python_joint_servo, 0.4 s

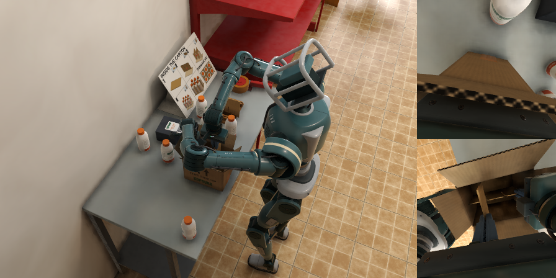R joints 112 -12 -100 83 114 -83 1, 338 134 1107, -1 -9 -100, 100 0 -1, 2. L joints 105 29 -122 97 -75 66 60, 453 134 984, -7 -1 -100, -1 -100 1, 2. Torso joints 482. Base. Camera -48 1089 2432, 25 -58 -78, -92 -39 -1
right.servo_j([1.960, -0.215, -1.749, 1.456, 1.994, -1.456, 0.023])
right.gripper.move(0.002)
left.servo_j([1.830, 0.510, -2.130, 1.699, -1.311, 1.153, 1.045])
left.gripper.move(0.002)
torso.move(0.482)
base.move(0.000, 0.000, 0.000)

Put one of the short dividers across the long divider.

right.servo_j([1.940, -0.217, -1.765, 1.461, 1.976, -1.439, 0.028])
right.gripper.move(0.000)
left.gripper.move(0.000)
